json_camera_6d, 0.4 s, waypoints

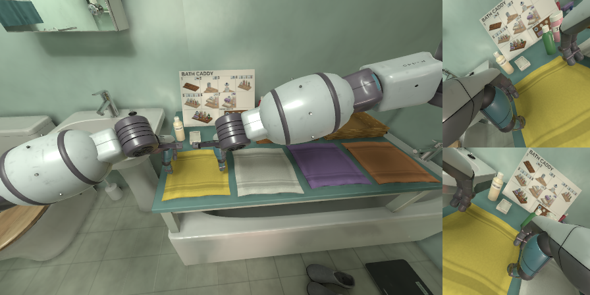R -1 53 645, 0 75 66, -8 -66 75, 50, tips 21 23 153, 30 93 155, 6 93 154. L -200 62 633, 0 75 66, 8 66 -75, 50, tips 22 -23 153, 30 -93 155, 6 -93 154. Base. Head -6 41. Camera 523, 0 -75 -66
{"right": {"position": [-0.001, 0.053, 0.645], "rotation": [-0.997, 0.055, -0.060, -0.081, -0.658, 0.749], "gripper": 0.050, "thumb": [0.021, 0.023, 0.153], "index": [0.030, 0.093, 0.155], "middle": [0.006, 0.093, 0.154]}, "left": {"position": [-0.200, 0.062, 0.633], "rotation": [0.997, -0.053, 0.063, 0.082, 0.659, -0.747], "gripper": 0.050, "thumb": [0.022, -0.023, 0.153], "index": [0.030, -0.093, 0.155], "middle": [0.006, -0.093, 0.154]}, "base": [0.000, 0.000, 0.000], "head": [-0.099, 0.722]}

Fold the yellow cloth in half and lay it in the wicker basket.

{"right": {"position": [-0.004, 0.079, 0.667], "rotation": [-0.996, 0.057, -0.066, -0.087, -0.672, 0.735], "gripper": 0.050, "thumb": [0.022, 0.022, 0.153], "index": [0.030, 0.093, 0.155], "middle": [0.006, 0.094, 0.154]}, "left": {"position": [-0.200, 0.090, 0.651], "rotation": [0.997, -0.055, 0.061, 0.082, 0.667, -0.741], "gripper": 0.051, "thumb": [0.022, -0.022, 0.153], "index": [0.030, -0.093, 0.154], "middle": [0.006, -0.094, 0.154]}, "base": [0.000, 0.000, 0.000], "head": [-0.100, 0.722]}
